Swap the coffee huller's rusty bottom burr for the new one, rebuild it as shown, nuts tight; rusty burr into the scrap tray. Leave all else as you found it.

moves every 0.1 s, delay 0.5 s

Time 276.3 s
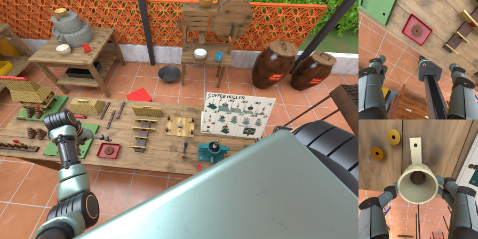C558 R631717327503600500491500600069t500455645i512540647m488541647e608604275 L390666314499600499590502544126t500575645i512426647m488426647e426620244 E474557

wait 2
R496486499
R490475501500501500500
R477470506500502500500
R465469511500502500500
R460466515500502500500
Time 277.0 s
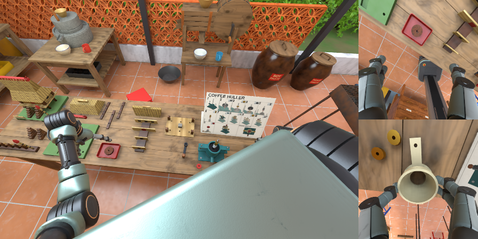C558 R631717327503600500491500600069t500455645i512540647m488541647e609603275 L390666314499600499590502544126t500575645i512426647m488426647e426620244 E474557

R460464516500503501500
R459464516500503501500
R459465514500503500500
R459465512500503500500
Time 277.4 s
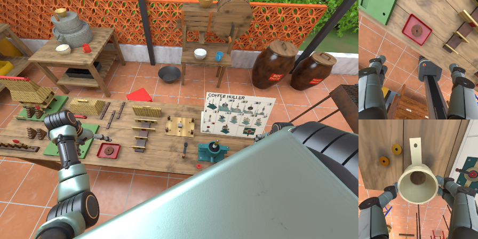C558 R623708329503600500492500600069t500455645i512540647m488541647e615596273 L390666314498600499590502544126t500575645i512426647m488426647e425620244 E474557

R459463512
R459464510500502501500
R458465507500503501500
R456465504500503500500
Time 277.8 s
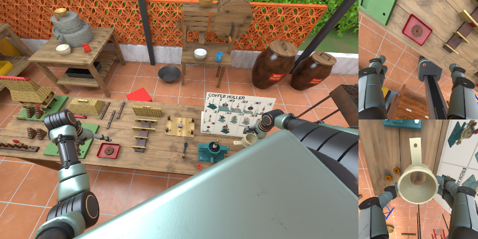C558 R606693336503600500496500600069t500455645i512540647m488541647e620586277 L390666314498600499590502544126t500575645i512426647m488426647e426620244 E474557

R455464501500503500500
R455466498500503500500
R457469494500502500500
R457473484500502501500
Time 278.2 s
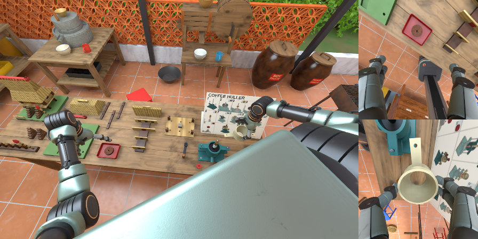C558 R588678342503600500500500600069t500455645i512540647m488541647e622578284 L390666314498600499590502544126t500575645i512426647m488426647e426620244 E474557

R460479475500502501500
R471490467500502500500
R485499466500502500500
R493504473
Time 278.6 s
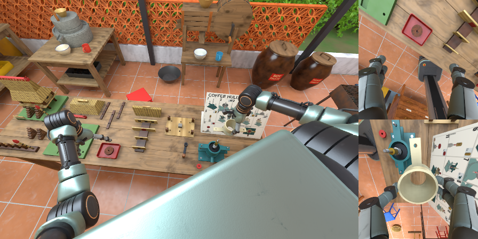C558 R569664342503600500504500600069t500455645i512540647m488541647e619582286 L390666314498600499590502544126t500575645i512426647m488426647e426620244 E474557

R497505484
R499505493
R499504498
hold
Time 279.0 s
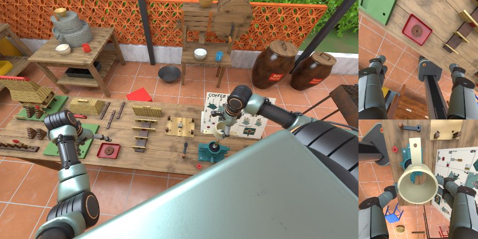C558 R555657331503600500507500600069t500455645i512540647m488541647e614594282 L391666314499600499590502544126t500575645i512426647m488426647e426620244 E474557

hold
R500498499
hold
hold
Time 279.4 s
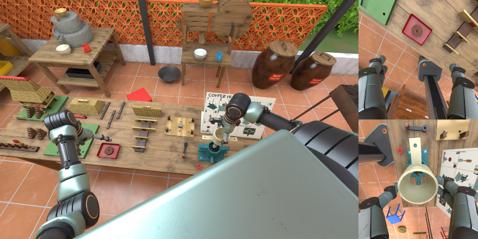C558 R553660326503600500508500600069t500455645i512540647m488541647e614596278 L390666314499600499590502544126t500575645i512426647m488426647e426620244 E474557

hold
R499510499500502500500
R498522499
R497530497
R498533497
R499532498
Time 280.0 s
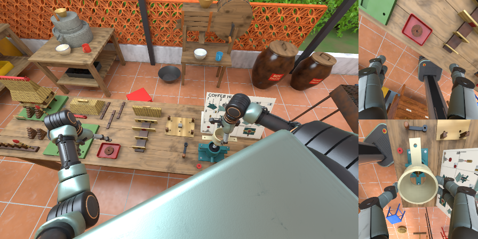C558 R553661326503600500508500600069t500455645i512540647m488541647e613597277 L390666314499600499590502544126t500575645i512426647m488426647e426620244 E474557

R500525499
R500516499
R500510498
R500505499
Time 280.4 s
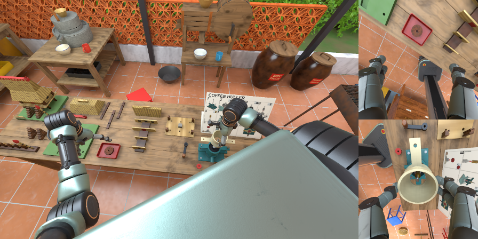C558 R553669326502600499510500600069t500455645i512540647m488541647e607607270 L390666314499600499590502544126t500575645i512426647m488426647e426620244 E474557

R500502499
hold
hold
hold
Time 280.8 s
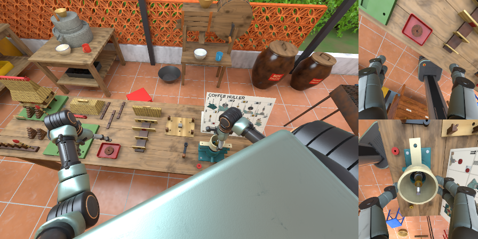C558 R553681326503600499510500600069t500455645i512540647m488541647e599614264 L391666314499600499590502544126t500575645i512426647m488426647e426620244 E474557

R501500499500501500500
R502502500
R502503500
R501502499
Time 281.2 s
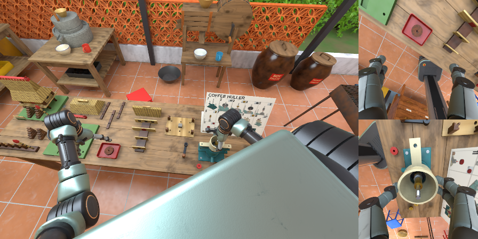C558 R553683326503600500510500600069t500455645i512540647m488541647e598615263 L390666314499600499590502544126t500575645i512426647m488426647e426620244 E474557

R500502499
R500503498
R500503498
R500502499
R500500499
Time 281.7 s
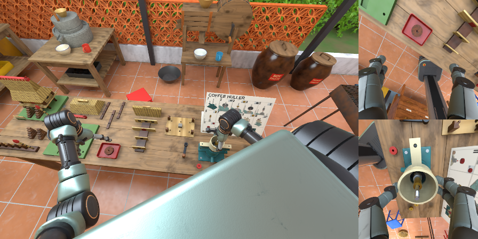C558 R553684326503600499511500599069t500455645i512540647m488541647e597615263 L390666314499600499590502544126t500575645i512426647m488426647e426620244 E474557

hold
hold
hold
hold
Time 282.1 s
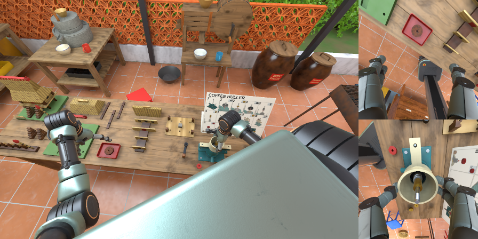C558 R553686326503600499511500599069t500455645i512540647m488541647e597616263 L391666314499600499590502544126t500575645i512426647m488426647e426620244 E474557

R500499499
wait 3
R500503498
R499508498
R499508498
R499505499
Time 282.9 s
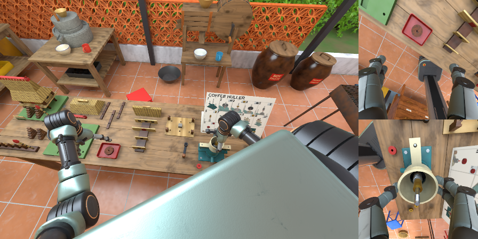C558 R553687326503600499510500599069t500455645i512540647m488541647e596616262 L390666314499600499590502544126t500575645i512426647m488426647e426620244 E474557

R499504499
R500504499t500522497i500482497m500482497
Rt500508500i500494500m500494500
Rt500499500i500501500m500501500
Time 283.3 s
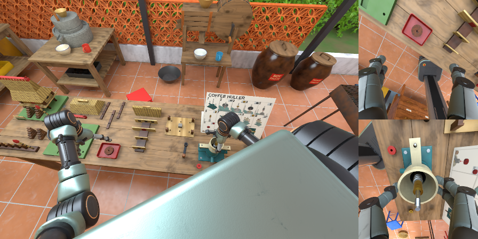C558 R553689326502600499511500599069t500455645i512540647m488541647e595617262 L390666314499600499590502544126t500575645i512426647m488426647e426620244 E474557

Rt500498500i500502500m500502500
Rt500497500i500503500m500503500
Rt500497500i500504500m500504500
Rt500489500i500513500m500512500
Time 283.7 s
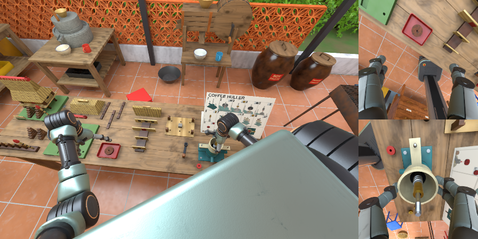C558 R553690327503600500510500599069t500454645i512540646m488541646e594618262 L390666315499600499590502544126t500575645i512426647m488426647e426620245 E474557

Rt500491500
Rt500495500
hold
hold
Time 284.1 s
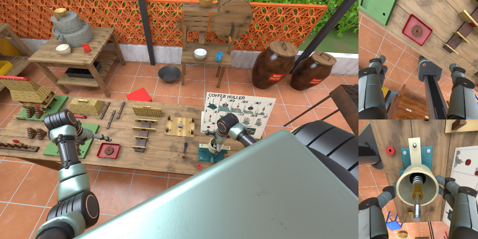C558 R553691326503600499511500599075t500451645i512543647m488543647e593619261 L390666314499600499590502544126t500575645i512426647m488426647e426620244 E474557

hold
hold
hold
hold
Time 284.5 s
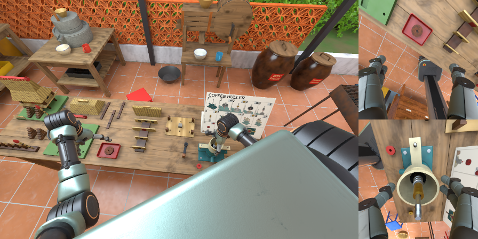C558 R553691326503600500510500599094t500443645i512555647m488554647e593618261 L390666314499600499590502544126t500575645i512426647m488426647e426620245 E474557

hold
R500486499
R503473499
R515471496501501500500
R528476491500503500500t500502500i500499500m500499500
R538489488500504500500t500511500i500491500m500491500
R543506488500504500500t500514500i500488500m500488500
R545521489499504500500t500510500i500488500m500488500
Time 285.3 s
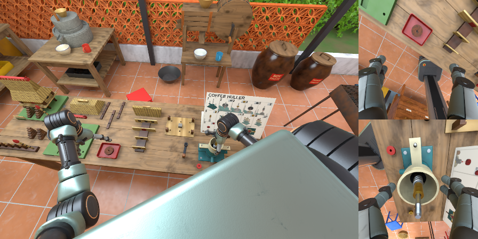C558 R553689326503600499511500599094t500444645i512555647m488555647e594618262 L391666314499600499590502544126t500575645i512426647m488426647e426620244 E474557

R544531491500504500500t500505500i500488500m500488500
R541535490500504500500t500503500i500488500m500488500
R539536488500504500500t500504500i500488500m500488500
R537537488501504500500t500507500i500488500m500489500
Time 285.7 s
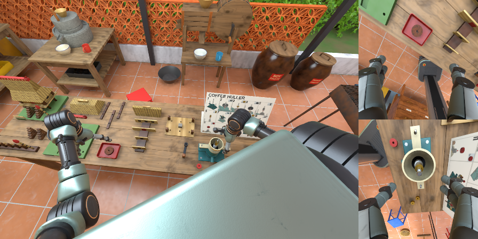C558 R564680323503600500514499599090t500446645i512553647m488553647e613600268 L390666314499600499590502544126t500575645i512426647m488426647e426620244 E474557

R537539489501504500500t500512500i500495500m500495500
R534534492500504500500t500512500i500495500m500495500
R531528494500503500500t500503500
R526522495501502499500t500510498i500488498m500488498
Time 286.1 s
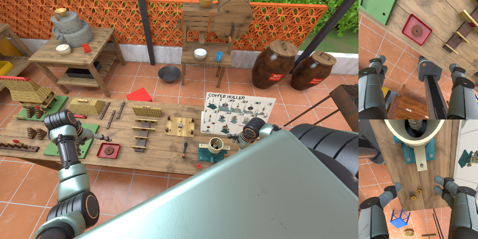C558 R583693319503600499520500598064t500457645i512538647m488538647e620590268 L390666314499600499590502544126t500575645i512426647m488426647e426620244 E474557

R519514495501502499500t500503499i500498499m500498499
R511508496t500513497i500492498m500492498
R507504498t500499501i500504501m500505501
R503501499500500500500i500504501m500504501
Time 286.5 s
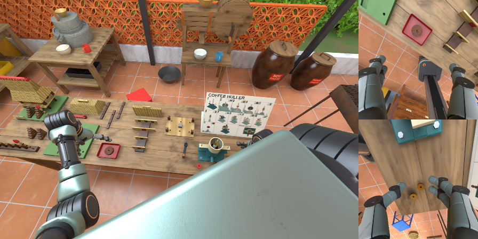C558 R598709316502600499526500596044t500468646i512529647m488529647e616597262 L390666314499600499590502544126t500575645i512426647m488426647e426620245 E474557

hold
hold
hold
R500500499
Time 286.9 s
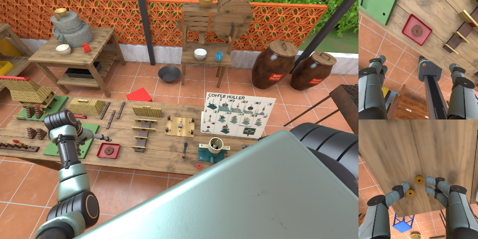C558 R607716314503600499529500596031t500474644i512522645m488522645e613600261 L390666314499600499590502544126t500575645i512426647m488426647e426620245 E474557

R500507500
R500513501
R499514500
R499513499
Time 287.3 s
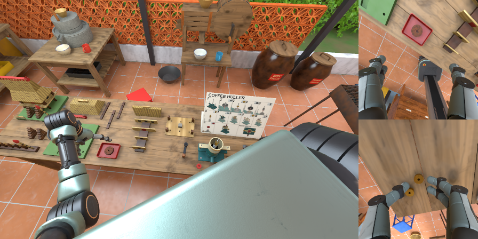C558 R608717314502600499529500596036t500473645i512526646m488526646e613601261 L390666314499600499590502544126t500575645i512426647m488426647e426620245 E474557

R499510499
R500506499
R500504499
R500502498
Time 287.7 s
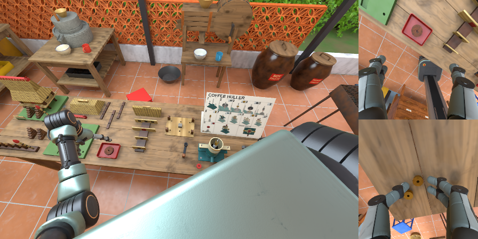C558 R608721314502600499529500596037t500473645i512526646m488526646e610604262 L390666314499600499590502544126t500575645i512426647m488426647e426620245 E474557

R500501498
hold
hold
Rt500504500i500496500m500496500
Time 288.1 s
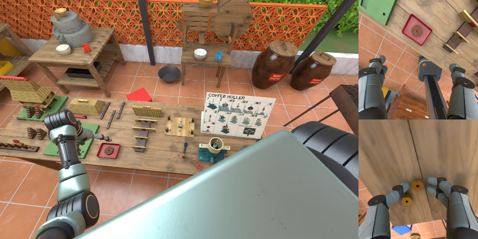C558 R608725314502600499529500596037t500473645i512526646m488526646e606608263 L390666314499600499590502544126t500575645i512426647m488426647e426620245 E474557

Rt500512500i500489500m500489500
Ri500489500m500488500
Rt500511500i500489500m500489500
Rt500506498i500495499m500496499
Rt500511495i500493497m500493497
Rt500516492i500490495m500489495
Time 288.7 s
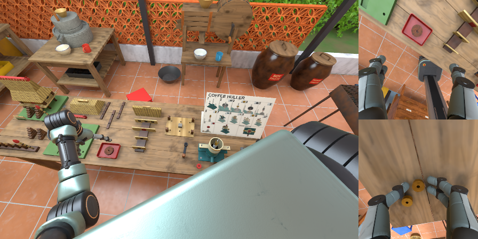C558 R608726314503600499529500596036t500473645i512526646m488526646e605609263 L390666314499600499590502544126t500575645i512426647m488426647e426620245 E474557

Rt500515493
Rt500515494i500488496m500488496
R498492498
R496480497
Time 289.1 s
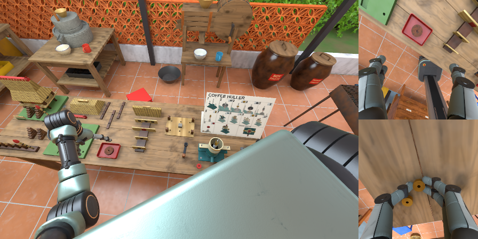C558 R608726314502600499529500596017t500482646i512516647m488516647e606609263 L390666314499600499590502544126t500575645i512426647m488426647e426620245 E474557

R488470493500499500500m500487495
R475465488500498500500
R466463485500497500500
R462461484501497500500
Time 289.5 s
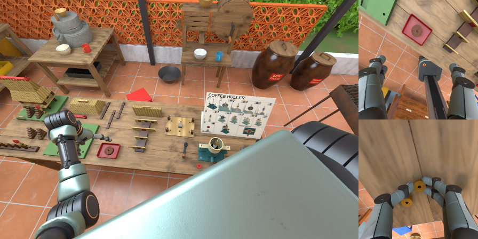C558 R608726314502600499529500596015t500484644i512516646m488516646e605609263 L390666314499600499590502544126t500575645i512426647m488426647e426620245 E474557

R460461486501497500500
R456461489500497500500
R456464493500497500500
R456464495500497501500
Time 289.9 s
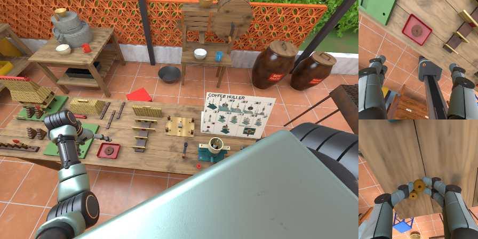C558 R602715312503600499528500596015t500484645i512516646m488516646e613600259 L390666314498600499590502544126t500575645i512426647m488426647e426620244 E474557

R457468498500497501500
R454471503500497500500
R453476506500497500500
R451477507500496500500
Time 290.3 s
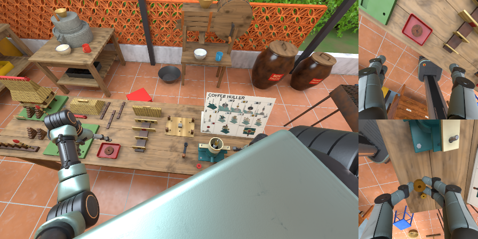C558 R585699306504600501523499597014t500484645i512516646m488516646e621589259 L390666314499600499590502544126t500575645i512426647m488426647e426620245 E474557

R451482510501497500500
R450488516501497500500
R454498523500497500500
R465511529500497499500
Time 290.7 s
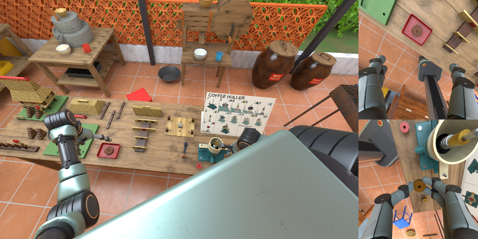C558 R566685306503600501519498598014t500484645i512516646m488516646e618593257 L390666314498600499590502544126t500575645i512426647m488426647e426620244 E474557

R476520531500497500500
R489524528501497500500
R498522520
R500517510
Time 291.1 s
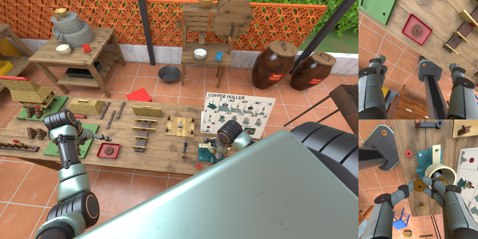C558 R545678312503600502514497599014t500484645i512516646m488516646e593618249 L390666314498600499590502544126t500575645i512426647m488426647e426620245 E474557

R500510504
R500505500
R500502499
hold
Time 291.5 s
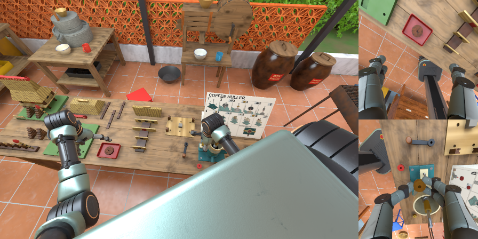C558 R535685324503600502509498600014t500484645i512516646m488516646e573628255 L391666314499600499590502544126t500575645i512426647m488426647e427620244 E474557

hold
R501499499
hold
hold
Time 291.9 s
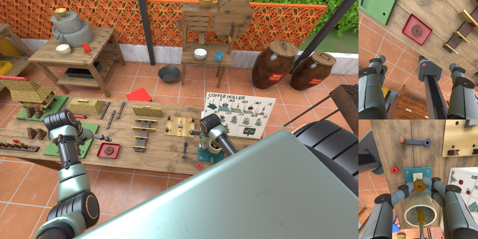C558 R534691328503600503509497600014t500484645i512516646m488516646e570628257 L391666314499600499590502544126t500575645i512426647m488426647e426620244 E474557

R501502498500499501500
R502504497499499503500
R501504498
R501504499
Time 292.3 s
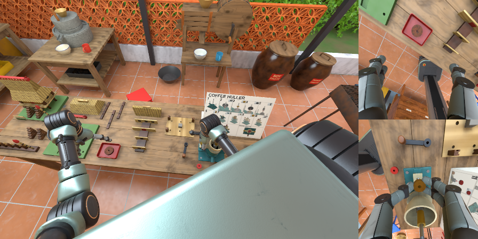C558 R534691327503600503509497600014t500484645i512516646m488516646e570628257 L391666314499600499590502544126t500575645i512426647m488426647e426620244 E474557

R499503499
R499503498
R499503498
R500504498
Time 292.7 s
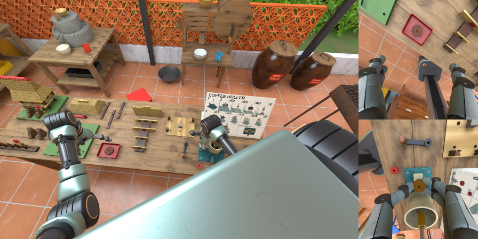C558 R535692327501600502508498600014t500484645i512516646m488516646e572628257 L391666314499600499590502544126t500575645i512426647m488426647e426620244 E474557

hold
hold
R499499499499500501500
R498495499499500502500
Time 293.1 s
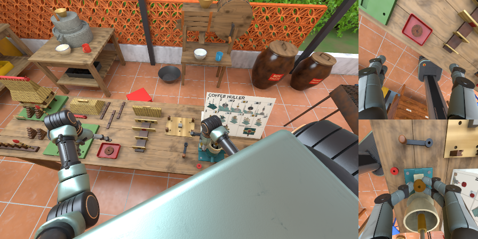C558 R534694327501600502508498600014t500484645i512515646m488516646e572628257 L391666314499600499590502544126t500575645i512426647m488426647e426620245 E474557

R499496500
R500498500500500501500
R501500499t500514494i500488495
R501501499
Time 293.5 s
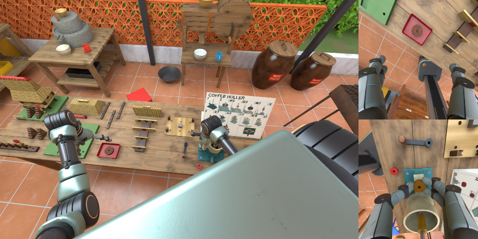C558 R534694328501600503508497600014t500484645i512515646m488515646e571628258 L390666315499600499590502544126t500575645i512426647m488426647e426620245 E474557

R501503499
R500503499
R499503499
R499503499
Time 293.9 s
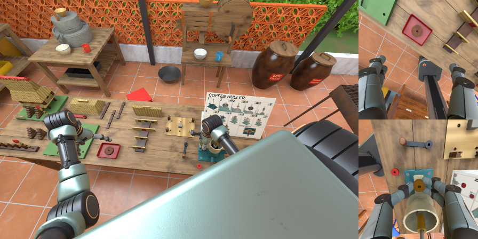C558 R534693327498600502508499600014t500484645i512515646m488515646e573628257 L391666314499600499590502544126t500575645i512426647m488426647e426620244 E474557

hold
hold
hold
R500501499
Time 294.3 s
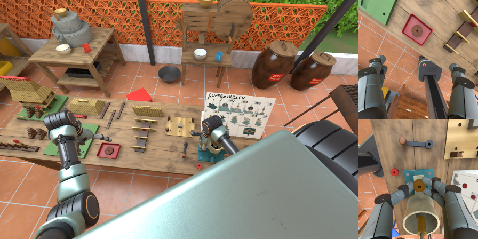C558 R534694327498600502508499600014t500484645i512515646m488515646e573628258 L391666314499600499590502544126t500575645i512426647m488426647e426620244 E474557

R501504499
R501504499
R500502499t500511496i500491497m500491497
Rt500504499i500497499m500497499
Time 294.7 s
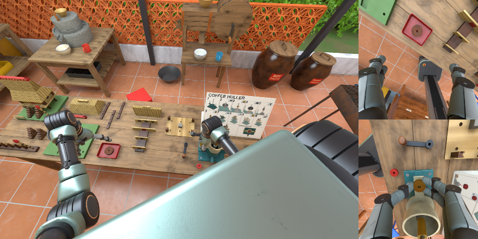C558 R534695327498600502508499600014t500484645i512515646m488515646e572628258 L391666314499600499590502544126t500575645i512426647m488426647e426620244 E474557

R501502499t500499500i500501500m500501500
Rt500498500i500502500m500502500
Rt500497500i500503500m500503500
Rt500496500i500504500m500504500
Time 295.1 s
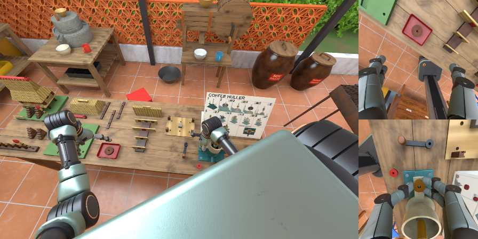C558 R534697327498600502508498600014t500484645i512515646m488515646e572628258 L391666314499600499590502544126t500575645i512426647m488426647e426620244 E474557

Rt500495500i500506500m500506500
R500499498m500504500
Ri500503500
hold
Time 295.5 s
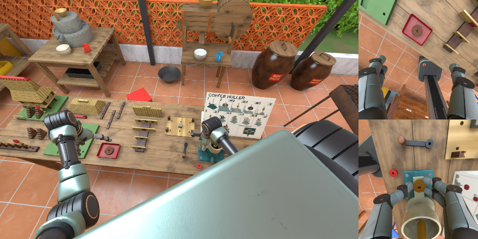C558 R534697328498600502508498600019t500482645i512517646m488517646e572628258 L391666314499600499590502544126t500575645i512426647m488426647e426620245 E474557

hold
hold
hold
hold
